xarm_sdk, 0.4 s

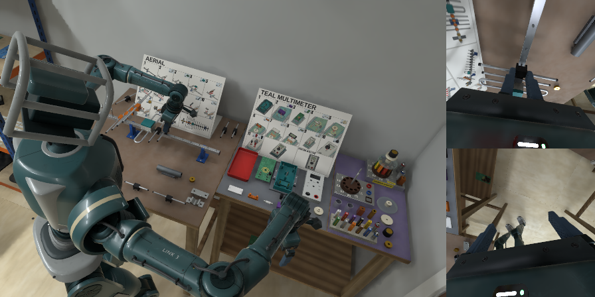R 459 -440 182, 0 0 -100, -39 -92 0, 110. L 463 259 117, -15 21 -97, -82 -57 0, 23. Base. Camera -29 -664 1056, 48 52 -71, 80 -58 11
right.set_servo_cartesian([459.0, -439.7, 181.5, -180.0, 0.3, -22.7])
right.set_gripper_position(850)
left.set_servo_cartesian([462.5, 258.8, 117.2, 179.9, 15.0, -55.5])
left.set_gripper_position(174)
base.move(0.0, 0.0, 0.0)

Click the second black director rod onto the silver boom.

right.set_servo_cartesian([459.3, -439.8, 182.0, -179.9, 0.3, -22.7])
left.set_servo_cartesian([462.3, 257.6, 115.5, 179.8, 15.4, -55.5])
left.set_gripper_position(90)
base.move(0.1, 0.1, 0.0)
